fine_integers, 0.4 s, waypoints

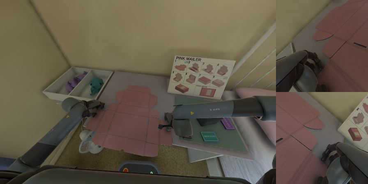R 391 -177 761, -5 1 -100, 99 -13 -5, 23, tips 17 19 108, 26 73 108, 6 44 75, -13 40 67. L 461 313 761, -5 2 -100, -94 33 6, 22, tips 17 -20 107, 26 -72 109, 6 -44 75, -13 -40 66. Base. Head 3 48. Camera 129 4 1363, 67 4 -74, 5 -100 0
39099,-17688,76098,-23321,-20485,434,2253,1681,1943,10761,2639,7315,10842,560,4376,7480,-1310,4018,6684,46084,31318,76051,17963,-25336,-688,2195,1699,-1954,10738,2631,-7245,10884,560,-4354,7462,-1313,-4050,6646,0,0,0,524,8387

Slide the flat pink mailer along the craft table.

37176,-17373,75977,-23315,-20489,446,2217,1780,1939,10768,2652,7271,10902,560,4390,7410,-1310,4019,6632,44217,31568,75959,17945,-25335,-704,2250,1701,-1929,10751,2631,-7249,10983,560,-4355,7474,-1319,-4049,6657,-2,0,-1,554,8383
